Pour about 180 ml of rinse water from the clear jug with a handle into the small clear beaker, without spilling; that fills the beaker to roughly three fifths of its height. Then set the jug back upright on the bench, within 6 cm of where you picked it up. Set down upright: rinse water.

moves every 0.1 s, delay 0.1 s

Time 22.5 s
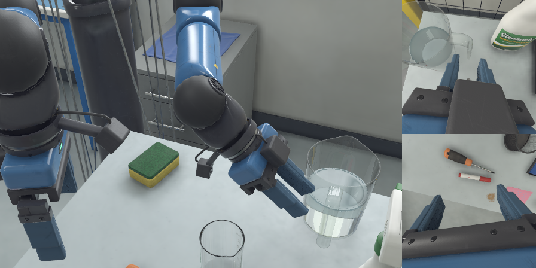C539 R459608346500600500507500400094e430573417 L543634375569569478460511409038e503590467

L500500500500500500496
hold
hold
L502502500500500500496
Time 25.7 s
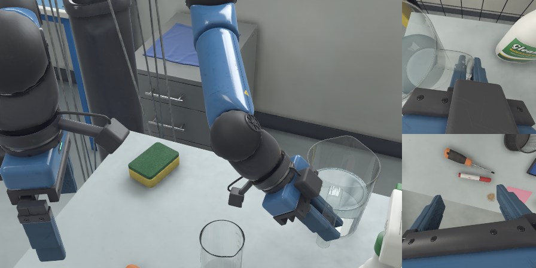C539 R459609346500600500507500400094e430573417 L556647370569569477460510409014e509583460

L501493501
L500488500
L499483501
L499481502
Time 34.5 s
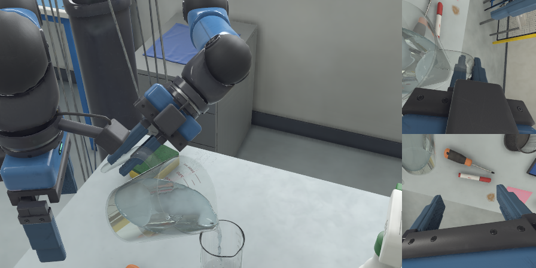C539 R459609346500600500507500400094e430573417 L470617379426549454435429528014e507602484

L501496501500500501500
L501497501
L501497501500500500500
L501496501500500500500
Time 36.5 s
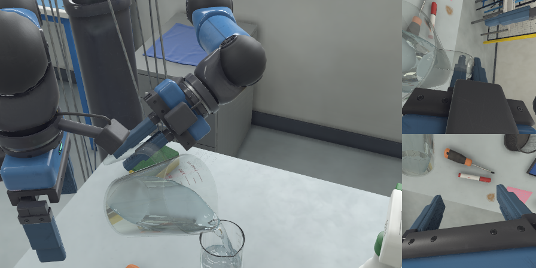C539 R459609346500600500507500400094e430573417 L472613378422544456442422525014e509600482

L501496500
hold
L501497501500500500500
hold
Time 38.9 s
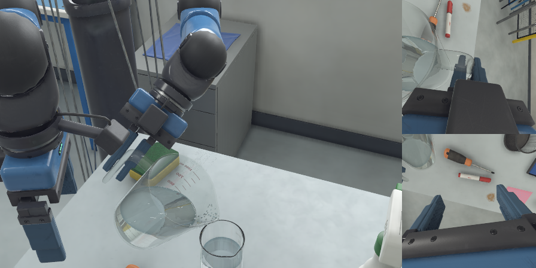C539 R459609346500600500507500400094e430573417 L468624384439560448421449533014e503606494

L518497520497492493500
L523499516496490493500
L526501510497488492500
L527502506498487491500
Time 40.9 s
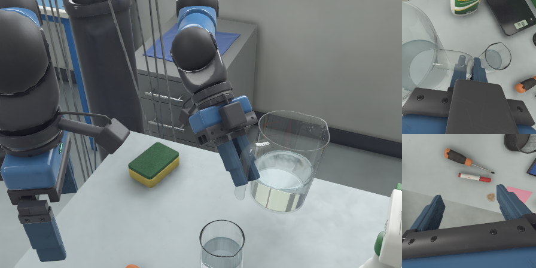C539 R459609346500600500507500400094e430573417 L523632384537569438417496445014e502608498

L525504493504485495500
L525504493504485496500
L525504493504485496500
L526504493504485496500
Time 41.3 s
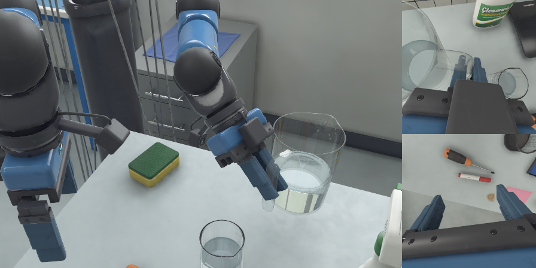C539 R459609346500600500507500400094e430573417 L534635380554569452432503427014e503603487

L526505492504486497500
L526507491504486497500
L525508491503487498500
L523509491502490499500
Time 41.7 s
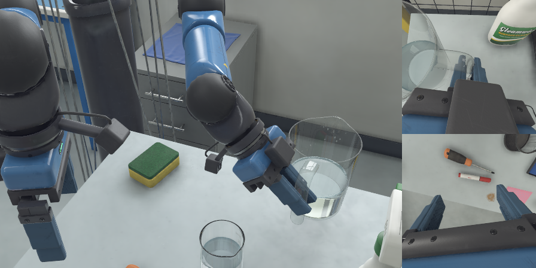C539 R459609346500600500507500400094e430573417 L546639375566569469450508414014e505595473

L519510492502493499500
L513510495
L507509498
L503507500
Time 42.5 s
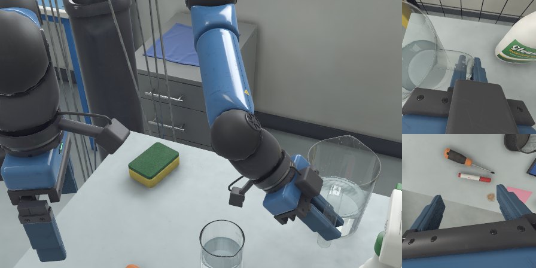C539 R459609346500600500507500400094e430573417 L556647370569568477460510409014e509584461

hold
L500498501502500499500
hold
L499497501502500499500
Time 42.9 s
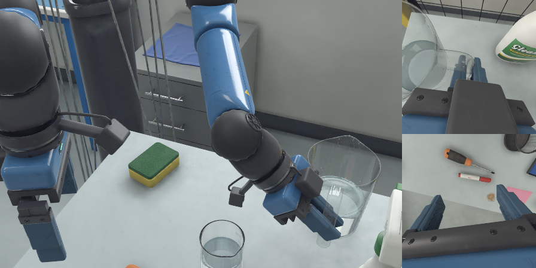C539 R459609346500600500507500400094e430573417 L556647370569569477460510409014e509583460

hold
hold
hold
hold
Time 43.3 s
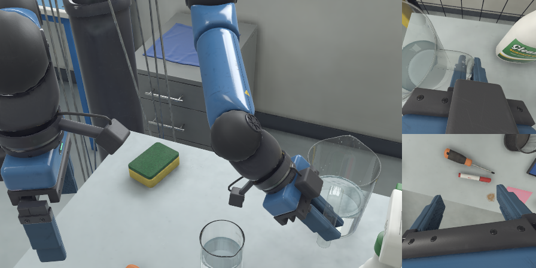C539 R459609346500600500507500400094e430573417 L556647370569569478460511409014e509583460

hold
L499497502
hold
hold
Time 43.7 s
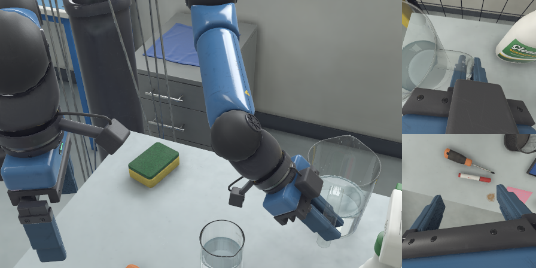C539 R459609346500600500507500400094e430573417 L556647370569569478460511409014e509583460

hold
L499499501500500500516
hold
hold
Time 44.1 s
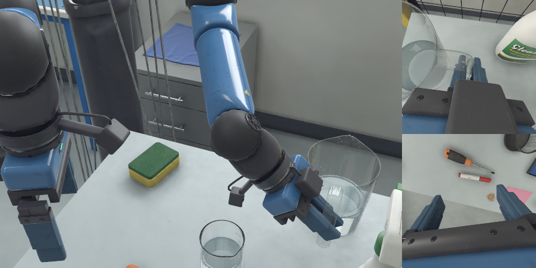C539 R459609346500600500507500400094e430573417 L556647370569569477460510409014e509584460

hold
hold
hold
L499499501
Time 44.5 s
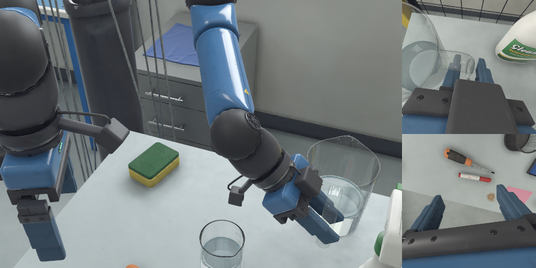C539 R459609346500600500507500400094e430573417 L555647371569569477460510409030e509584460

L496496502
L492491503
L486486505
L480481506
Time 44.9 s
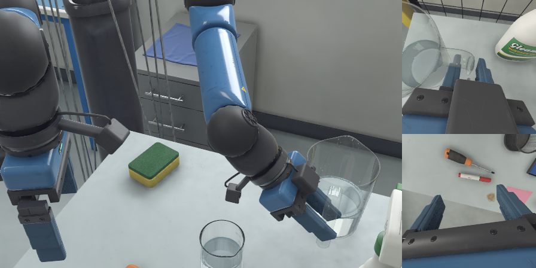C539 R459609346500600500507500400094e430573417 L554645371569569478460510409030e508585462

L476477508
L477476508500500500530
L480479507
L485485505
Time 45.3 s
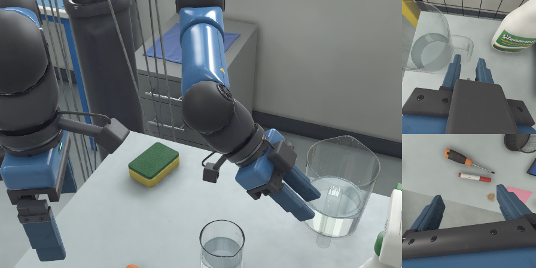C539 R458609346500600500507500400094e430573417 L543634375569569477460510409030e503592469

L490490502
L495495501
L498498501
L500499501
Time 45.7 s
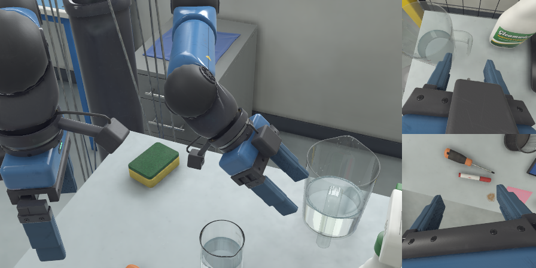C539 R459609346500600500507500400094e430573417 L539631376569569477460510409060e501592469

hold
hold
hold
hold
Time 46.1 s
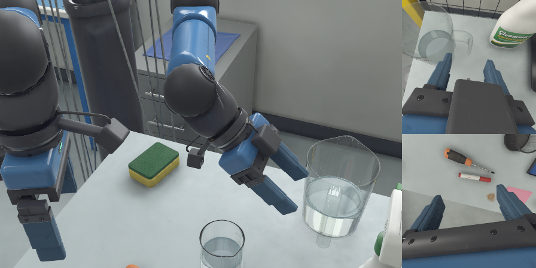C539 R459609346500600500507500400094e430573417 L539631376569569478460510409060e501592469

L500500499
hold
L500500500
hold
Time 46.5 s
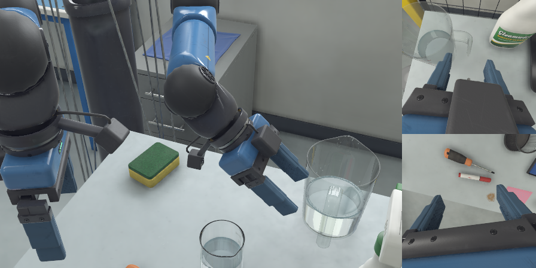C539 R459609346500600500507500400094e430573417 L539631376569569478460510409060e501592469

hold
hold
hold
hold
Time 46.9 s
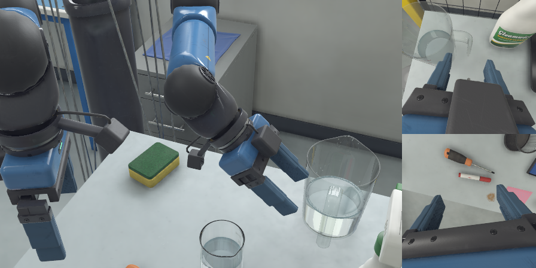C539 R459609346500600500507500400094e430573417 L539631376569569478460510409060e501592469

hold
hold
hold
hold
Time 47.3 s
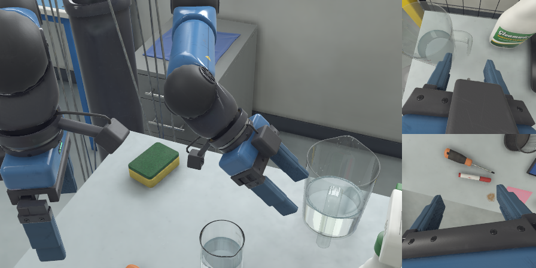C539 R459609346500600500507500400094e430573417 L539631376569569478460510409060e501592469

hold
hold
hold
hold
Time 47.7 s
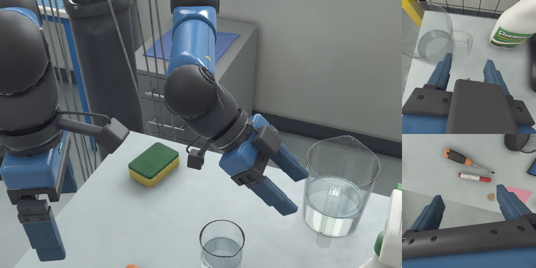C539 R459609346500600500507500400094e430573417 L539631376569569478460510409060e501592469

hold
hold
hold
hold
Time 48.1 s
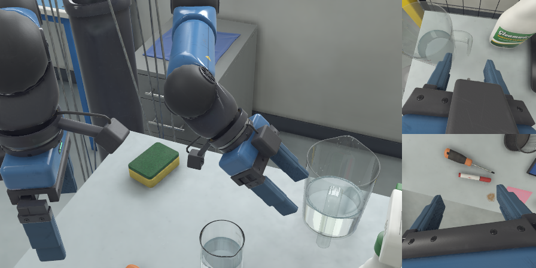C539 R459609346500600500507500400094e430573417 L539631376569569478460510409060e501592469

done
